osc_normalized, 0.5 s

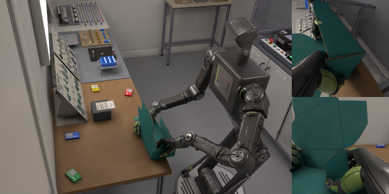R 492 -78 16, 20 84 -51, 87 10 49, 57, tips 32 19 123, 21 91 125, 4 91 125, -12 85 122, -27 87 109. L 463 116 31, 68 15 -72, -12 99 9, 4, tips 14 -41 121, 24 -60 124, 4 -61 123, -12 -61 120, -28 -60 109. Base. Camera 898 1187 1278, -24 -76 -60, -96 27 4

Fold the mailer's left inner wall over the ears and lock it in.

[0.007, -0.001, -0.004, 0.000, 0.000, 0.000, -0.47, 0.000, 0.000, 0.000, 0.000, 0.000, 0.000, 0.000, 0.000, 0.000, 0.000, 0.000, 0.000, 0.000, 0.000, 0.000, -0.019, -0.041, 0.078, -0.050, 0.143, -0.035, 0.79, -0.038, 0.207, 0.108, 0.021, -0.136, 0.055, -0.003, -0.051, 0.014, -0.002, -0.029, 0.006, -0.003, -0.016, -0.002, 0.000, 0.000, 0.000]
